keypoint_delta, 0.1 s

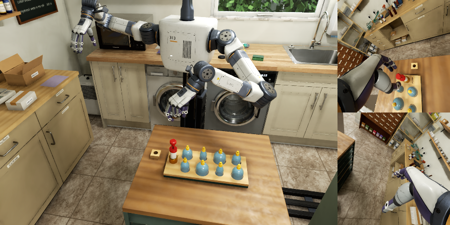R -427 385 1196, 0 100 0, -42 0 -91, 96, tips 15 -12 123, 21 106 124, 4 106 125, -13 107 122, -28 104 102. L 26 574 834, 0 100 0, 93 0 36, 41, tips 15 -19 124, 24 -75 125, 6 -75 126, -10 -41 66, -21 -39 60. Base. Camera 818, -1 55 83, 100 2 0

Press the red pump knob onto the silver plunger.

done
